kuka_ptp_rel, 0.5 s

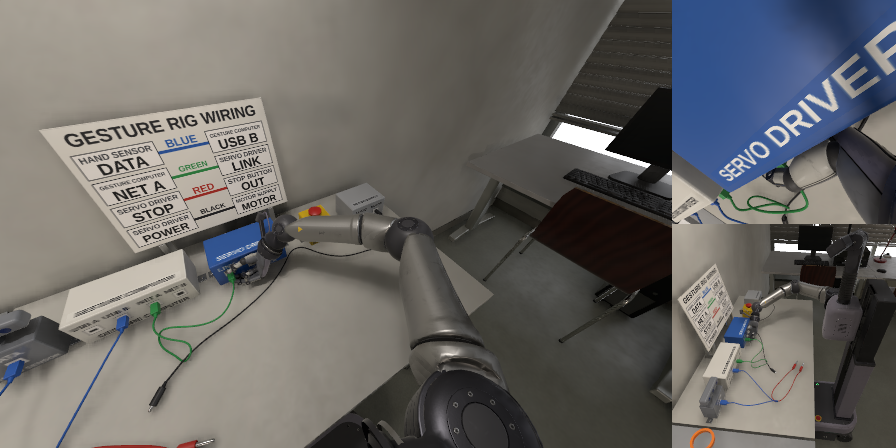R joints 87 39 78 83 129 46 -59, 557 18 43, 11 98 -13, -4 -13 -99, 23, tips 12 21 105, 20 57 105, 5 57 105, -8 34 54. Torso joints 679. Base. Camera 122 -43 557, 62 -37 -69, -51 -86 0

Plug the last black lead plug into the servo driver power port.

PTP_REL {A1 12.99, A2 3.88, A3 -7.37, A4 10.97, A5 -10.55, A6 4.97, A7 14.03}
GRIP(23.4)
SET_middle({middle_x 0.9, middle_y 0.2, middle_z -0.1})
SET_ring({ring_x 0.0, ring_y -0.5, ring_z 1.0})
